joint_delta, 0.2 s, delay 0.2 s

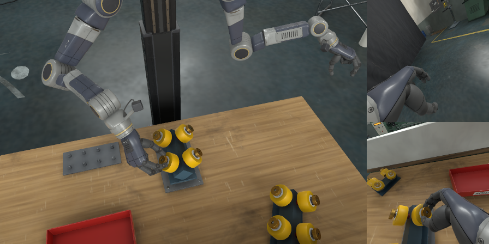R joints 63 44 -83 98 53 -57 60, 523 -129 125, 0 71 -70, 94 -25 -24, 21, tips 15 29 124, 24 64 126, 6 66 125, -10 43 56, -22 42 51. L joints 92 23 -18 85 24 -58 -15, 266 698 80, 19 16 -97, -49 -84 -23, 62, tips 15 -8 124, 24 -85 125, 6 -85 125, -10 -40 67, -21 -39 59. Torso joints 665. Base. Camera 1009 -188 870, -63 16 -76, 26 97 0

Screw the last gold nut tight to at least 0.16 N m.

R345559595459463253875485t503516496i498491497m500492497r500500500l500500500 L500500500501500499501501t500500500i500501500m500500500r500500500l500500500 B500500500
